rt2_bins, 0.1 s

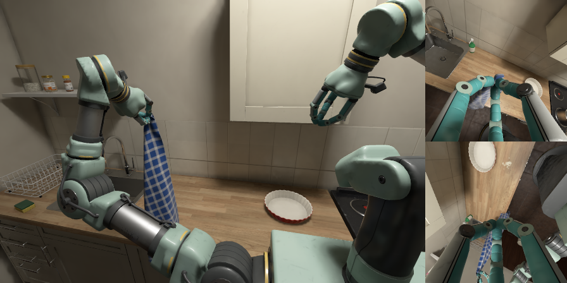R 367 10 637, 30 30 -91, -93 29 -21, 0, tips 0 -7 147, 8 4 146, -5 5 147. L 365 551 637, 80 8 -59, 52 -59 63, 4, tips 0 7 147, 11 -6 147, -9 -7 147. Camera -209 175 786, 90 23 -37, 23 -97 -3

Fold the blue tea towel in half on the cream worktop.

0 128 128 128 128 128 128 255 128 128 128 128 128 128 128 128 128 128 128 128 128 128 128 251 128 128 128 128 128 128 128 128 128
